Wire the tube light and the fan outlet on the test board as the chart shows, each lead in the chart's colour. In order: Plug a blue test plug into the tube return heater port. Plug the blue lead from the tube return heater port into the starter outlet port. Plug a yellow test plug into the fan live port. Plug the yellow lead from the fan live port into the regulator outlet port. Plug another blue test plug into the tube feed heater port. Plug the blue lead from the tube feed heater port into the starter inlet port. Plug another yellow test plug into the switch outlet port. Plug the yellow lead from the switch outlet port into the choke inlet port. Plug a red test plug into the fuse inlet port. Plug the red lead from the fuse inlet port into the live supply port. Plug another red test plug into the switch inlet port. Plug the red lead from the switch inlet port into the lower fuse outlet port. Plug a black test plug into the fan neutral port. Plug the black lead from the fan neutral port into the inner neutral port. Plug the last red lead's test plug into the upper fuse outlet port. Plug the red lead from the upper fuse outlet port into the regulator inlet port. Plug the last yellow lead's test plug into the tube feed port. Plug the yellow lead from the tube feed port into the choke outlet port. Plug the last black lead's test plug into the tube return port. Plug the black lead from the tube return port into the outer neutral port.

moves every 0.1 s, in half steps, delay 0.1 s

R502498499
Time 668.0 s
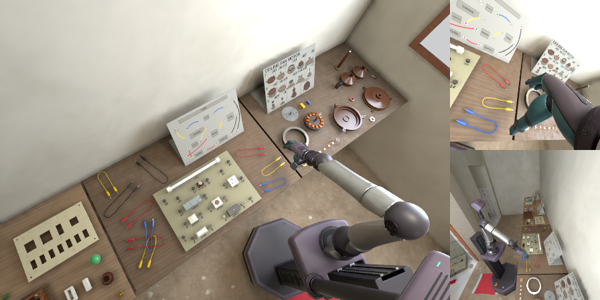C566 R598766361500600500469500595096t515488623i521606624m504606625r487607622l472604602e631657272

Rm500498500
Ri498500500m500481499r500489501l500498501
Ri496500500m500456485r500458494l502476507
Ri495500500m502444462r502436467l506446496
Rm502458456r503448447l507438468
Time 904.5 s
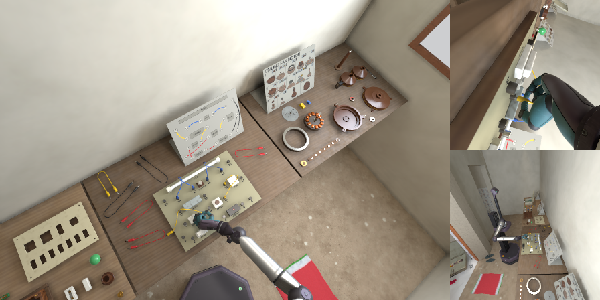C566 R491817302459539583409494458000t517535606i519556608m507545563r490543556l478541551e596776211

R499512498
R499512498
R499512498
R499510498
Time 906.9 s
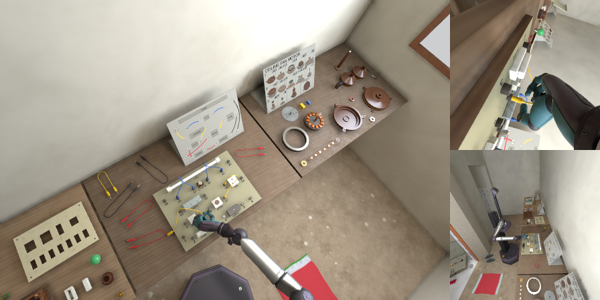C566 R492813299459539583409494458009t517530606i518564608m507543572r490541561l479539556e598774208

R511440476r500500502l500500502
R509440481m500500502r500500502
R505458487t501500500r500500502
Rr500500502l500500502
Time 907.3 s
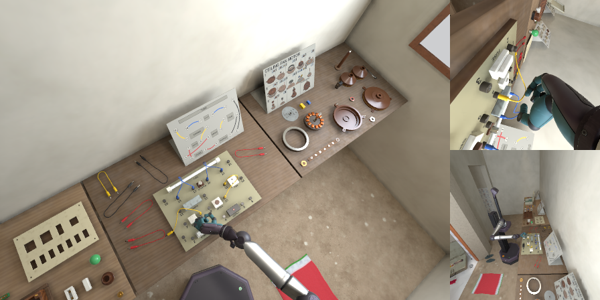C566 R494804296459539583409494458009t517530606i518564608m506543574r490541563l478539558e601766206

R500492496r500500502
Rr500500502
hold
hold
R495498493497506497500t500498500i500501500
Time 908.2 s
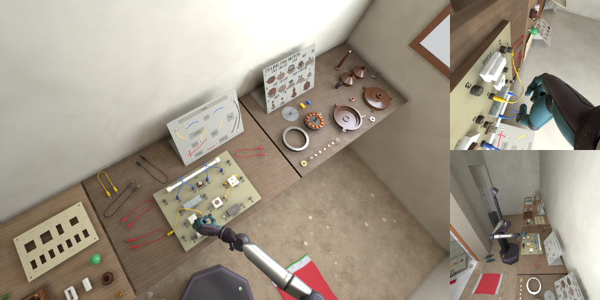C566 R492803293465545583407494464011t518528606i518565608m506543574r490540566l478539559e602751212

R463490464473532492500
R464492466473532492500
R464492467472530495500
R465494469472530495500
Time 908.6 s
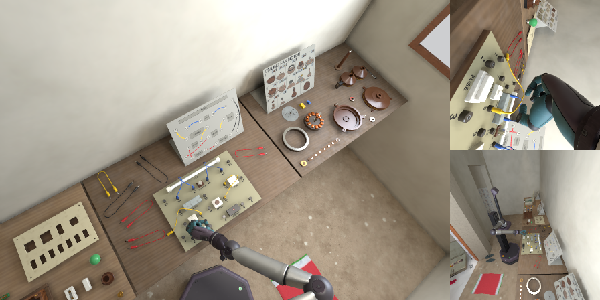C566 R487802288480557580402494480011t518528606i518565608m506544574r490540566l478539559e595729225

R464494472472530497500
R465494474471532497500e407410557
R465496474471532499500
R464496476470530500500
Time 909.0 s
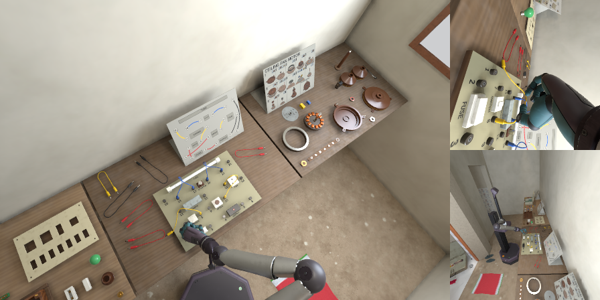C566 R481802283496571570400494501011t518528606i518565608m506544574r490540566l478539559e577707239

R462496477470530502500
R459496481471528504500
R458498483470530506500
R456500484471528508500
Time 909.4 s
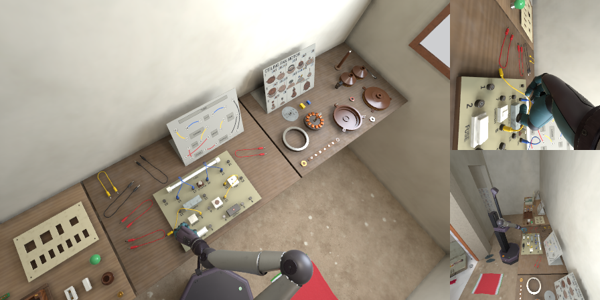C566 R475802279506582556402494518011t518528606i518565608m506544574r490540566l478539559e564699244

R454502483470528511500e442486523
R454504483472528512500
R454506483471528514500
R454510483471528514500e469518529
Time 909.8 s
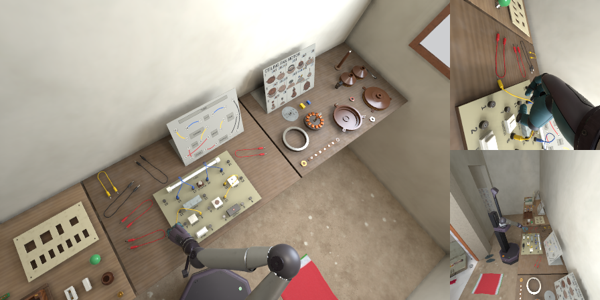C566 R468803276509591540407493535011t518528606i518565608m506544574r490540566l478539559e555697248

R454512485472528516500
R459514485475528517500
R463516485476526519500
R468516487476526519500
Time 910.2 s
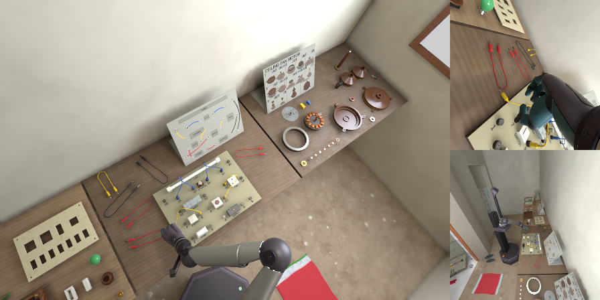C566 R461805274506596526413492549011t518528606i518565608m506544574r490540566l478539559e552701252

R474520489476526521500
R482520493476528521500
R488522498478528520500e527566517
R493522505481530521500
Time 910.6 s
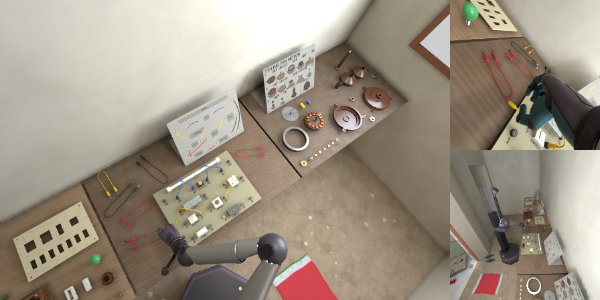C566 R456808272497599512423490563011t518528606i518565608m506544574r490540566l478539559e553709256

R495526513481530521500
R496534521481530521500
R496542526482528523500
R498552520485518522500
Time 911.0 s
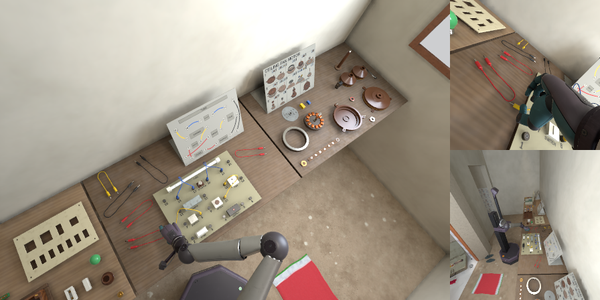C566 R454814274485599501438490578011t518528606i518565608m506544574r490540566l478539559e558724258

R501556513488510518500e532588499
R504550505492504512500
R505538502495500509500
R504522500
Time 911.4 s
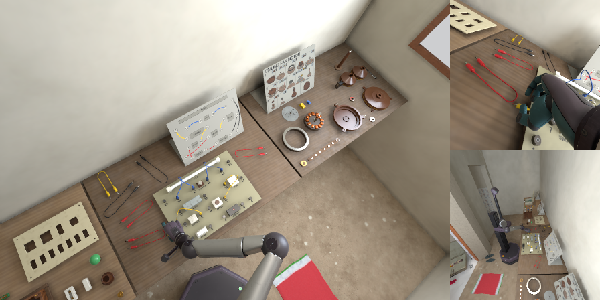C566 R453822276475597495444490582011t518528606i518565608m506544574r490540566l478539559e563736258

R502510499
hold
hold
hold
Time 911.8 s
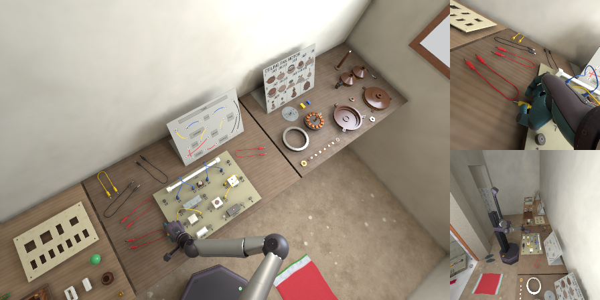C566 R454824276474596494444490582011t518528606i518565608m506544574r490540566l478539559e564738257

hold
R502500499
R504504500
R504508500
R505510502
R504512500
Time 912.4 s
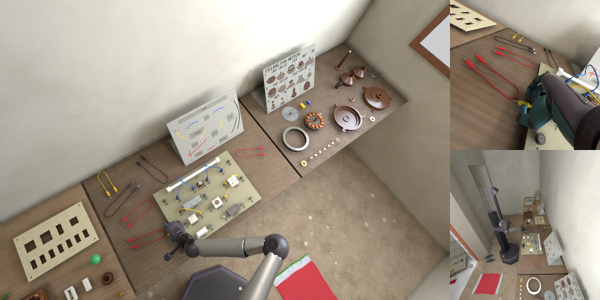C566 R454826276474596494444490582011t518528606i518565608m506544574r490540566l478539559e564739257

R504514500
R504514498
R502512499
R502510499
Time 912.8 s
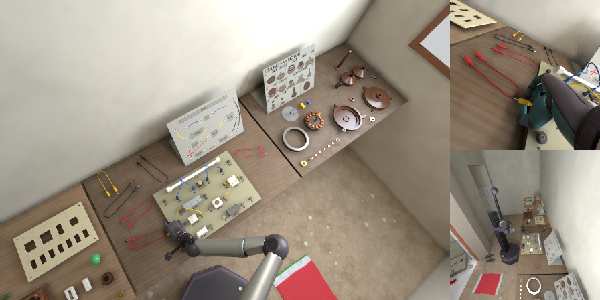C566 R455828276474596494444490582011t518528606i518565608m506544574r490540566l478539559e564740257

hold
hold
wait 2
R501502497t500505500i501495500
R503502497
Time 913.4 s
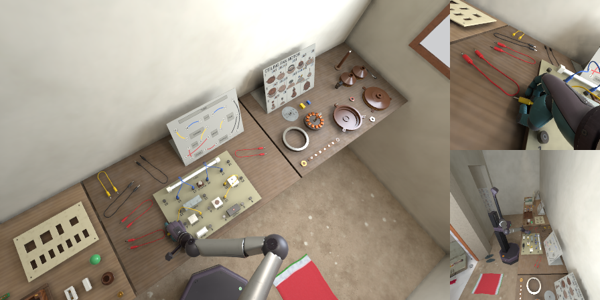C566 R455829277474596494444490582011t518528606i518565608m506544574r490540566l478539559e564741257

R504502498i500495500
Ri500495500
Ri500495500
Rt500502500i501495500
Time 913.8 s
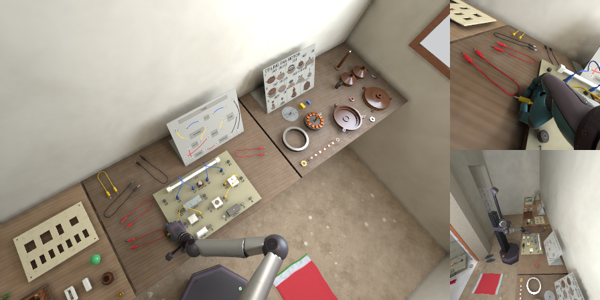C566 R455829276474596494444490582004t518533606i518560608m506544574r490540566l478539559e564742257

Rt500503500i500499500
Rt500501500i501498499
Rt500503498i501495497m500500497r500500498l501501498
Rt500503498r500500497
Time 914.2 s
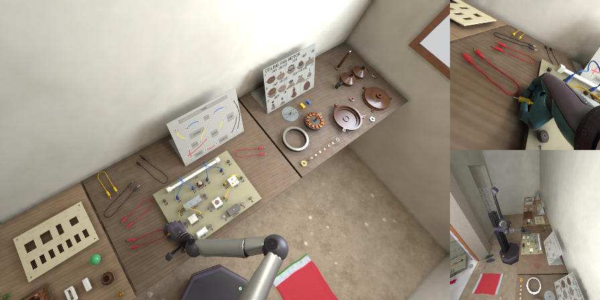C566 R455829276474596494444490582001t518534607i519557608m506544574r490540566l478539559e564741257

Rm500500497l501500497
Rm500500497r500500497l500500498
Rm500500497r500500497l500500498
Rm500500497l500500498
